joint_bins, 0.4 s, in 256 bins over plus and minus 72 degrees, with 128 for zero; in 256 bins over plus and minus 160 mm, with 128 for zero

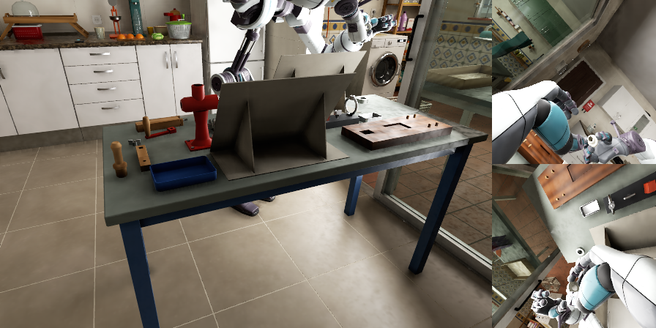R joints -25 116 48 128 147 -32 112, 571 -65 1142, 2 100 6, 8 6 -99, 21, tips 21 39 153, 34 79 155, 8 81 154. L joints 37 49 -14 134 86 -19 52, 574 80 1146, 0 -100 -1, -97 1 -26, 46, tips 22 -25 153, 34 -90 155, 9 -91 154. Torso joints 430. Base. Camera 925 -1475 1230, -49 73 -47, 83 56 1

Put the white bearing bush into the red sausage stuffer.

128 128 128 128 128 128 128 12 128 128 128 128 128 128 128 128 128 128 128 128 128 129 128 127 97 128 128 128 128 128 128 128 128 128 128 128 128 128
